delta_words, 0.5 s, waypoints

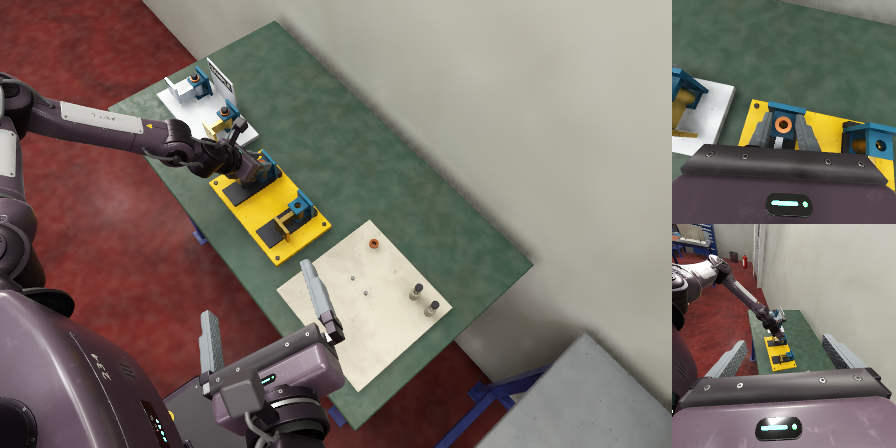R -63 467 135, -27 36 89, 87 -30 39, 110. L -152 962 636, 44 76 48, 74 0 -68, 33. Camera 1929, 4 90 43, 100 -4 0

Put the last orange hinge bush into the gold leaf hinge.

R right 0 tipaway 0 L right 8 up 23 near 9 cw 1 open 1
